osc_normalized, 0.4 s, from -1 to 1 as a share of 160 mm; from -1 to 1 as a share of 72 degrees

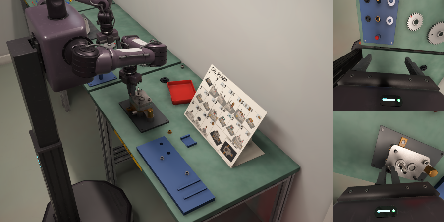R 365 68 83, 0 0 -100, 42 -91 0, 14. L 371 355 171, 0 0 -100, 100 1 0, 98. Base. Camera -247 -1406 1256, 37 68 -63, 87 -49 0

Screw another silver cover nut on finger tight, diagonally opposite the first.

[0.000, 0.002, 0.001, -0.002, 0.000, -0.005, 0.48, 0.000, 0.000, 0.000, 0.000, 0.000, 0.000, -0.77, 0.000, 0.000, 0.000]
